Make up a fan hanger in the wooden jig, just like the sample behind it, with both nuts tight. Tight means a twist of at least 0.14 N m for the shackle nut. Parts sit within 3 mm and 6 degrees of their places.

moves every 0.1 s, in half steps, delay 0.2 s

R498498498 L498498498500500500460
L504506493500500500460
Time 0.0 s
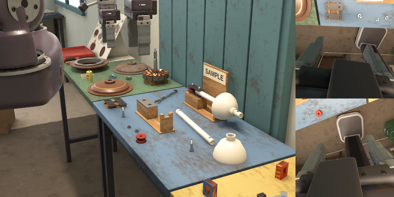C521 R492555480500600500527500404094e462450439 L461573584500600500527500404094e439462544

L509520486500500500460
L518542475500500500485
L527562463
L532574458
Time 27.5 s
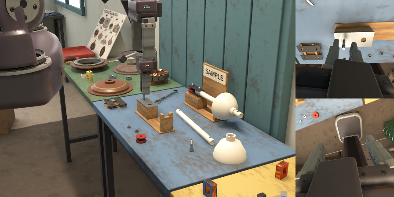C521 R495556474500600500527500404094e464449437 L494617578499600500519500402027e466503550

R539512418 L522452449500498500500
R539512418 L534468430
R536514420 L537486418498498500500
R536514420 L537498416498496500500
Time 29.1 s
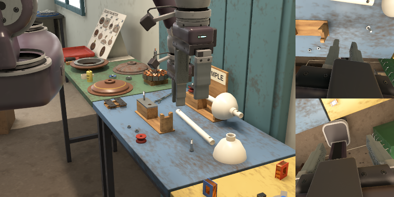C521 R520564427500600500527500404094e479451416 L522607517500600501525501403027e483491511

L529538437
L518552455
L510554474
L505548489
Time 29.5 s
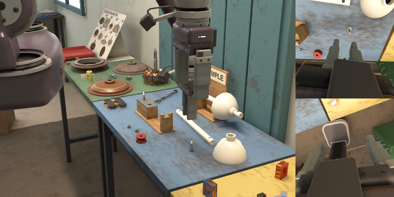C521 R520564427500600500527500404094e479451416 L528613502500600501526501403027e487498500

L500538498
L498526502
L498512502
hold
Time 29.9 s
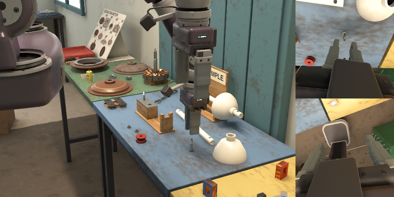C521 R520564427500600500527500404094e479451416 L530623499500600500526500403027e489508498

hold
hold
R498498500
hold
R496496499
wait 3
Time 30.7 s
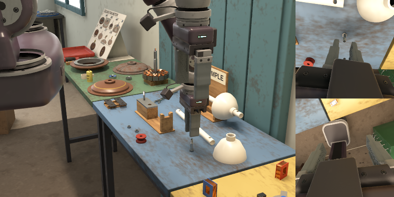C521 R519564427500600500527500404094e478451416 L530624499500600500526500403027e489509498

L502510502
L503520503500498500500
L506528501
L504530501
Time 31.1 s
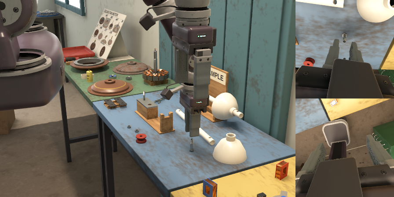C521 R519564427500600500527500404094e478451416 L530625499500600500526500403027e490510498

L500530500
L500524502
L498514502
hold
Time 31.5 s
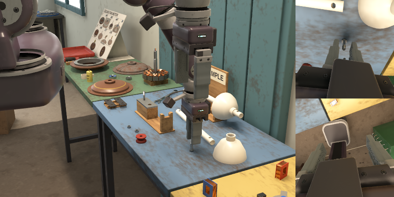C521 R519564427500600500527500404094e478451416 L531631500500600500526500404027e490517499

hold
hold
L498498500500500500474
hold
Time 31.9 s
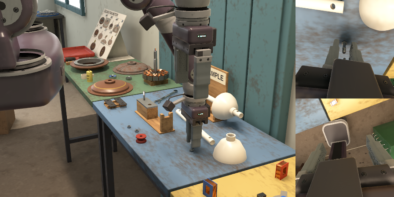C521 R519564427500600500527500404094e478451416 L531633500500600500526500404027e490519499

hold
hold
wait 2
L498488500
L498476500
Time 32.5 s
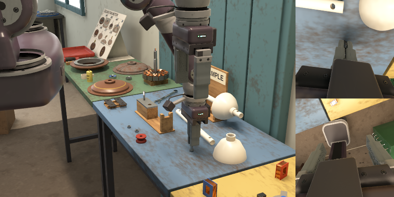C521 R519564427500600500527500404094e478451416 L531633500500600500526500404007e490519499

L498458500
L500444502
L497426503
L493418511
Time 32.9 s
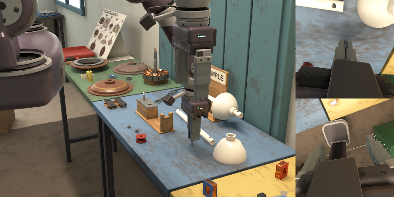C521 R519564427500600500527500404094e478451416 L531627500501600500526500404007e490515499

L483422531
L471438555
L463458576
L458478587
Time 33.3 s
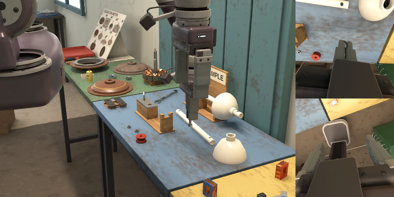C521 R519564427500600500527500404094e478451416 L529612504501600500526500404007e488500500

L456492588
L456496588
L452496588
L452494588502502500500
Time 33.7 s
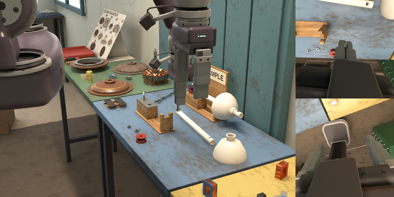C521 R519564427500600500527500404094e478451416 L521607522500600499526499404007e483492512

L454494588
L456492588
L457492591
L457494591
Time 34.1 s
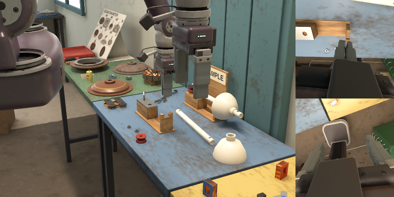C521 R519564427500600500527500404094e478451416 L513607538501600500526499403007e478490524

L456500588
L459506583
L470522563
L481534541502502500500
